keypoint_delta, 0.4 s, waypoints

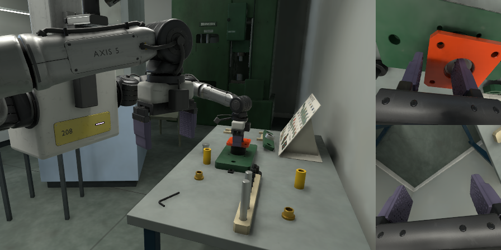R -39 150 484, 0 100 0, 75 0 66, 94. L 232 375 1121, -1 100 0, 34 0 94, 47. Base. Camera 1288, 0 26 97, 100 -1 0

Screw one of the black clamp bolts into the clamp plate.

R500500500 L499486496 B500500500
